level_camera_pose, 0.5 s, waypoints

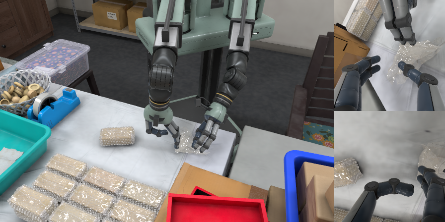R -39 663 633, -9 100 1, 98 9 -16, 27, tips 0 26 101, 12 70 146, -12 71 146. L 95 656 600, -51 61 -61, -18 62 77, 38, tips 0 28 145, 12 -27 147, -12 -28 147. Camera 692, 0 65 76, 100 1 0
R490666408491600501598509484027t500500500i500500500m500500500 L524664400449561439482562577038t500500500i500500500m500500500

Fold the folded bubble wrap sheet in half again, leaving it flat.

R491662409490599502598510484026t500500499i500499501m500499501 L524666400450561439483562577056t500518502m500499500
